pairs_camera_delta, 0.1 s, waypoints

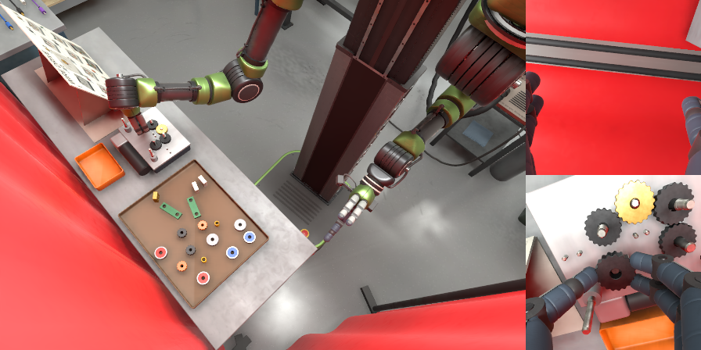R -402 -166 1067, -3 44 90, 51 78 -36, 28, tips 0 -22 145, 12 23 146, -12 22 147. L 186 133 823, -66 62 -43, -12 47 87, 126, tips 0 75 145, 12 -74 147, -12 -74 147. Base. Camera 1857, 7 -43 -90

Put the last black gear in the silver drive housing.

R: position x=-1 y=+7 z=+14 rotation rx=+0.1 ry=-0.5 rz=+0.2 grip=-14 thumb thumb_x=+0 thumb_y=+7 thumb_z=-2 index index_x=+0 index_y=-6 index_z=-2 middle middle_x=+0 middle_y=-8 middle_z=-3 | L: position x=+0 y=+0 z=+0 rotation rx=+0.3 ry=+0.4 rz=+0.0 index index_x=+0 index_y=+0 index_z=+0 middle middle_x=+0 middle_y=+0 middle_z=+0 | base forward=+0 left=+0 turn_left=+0.0
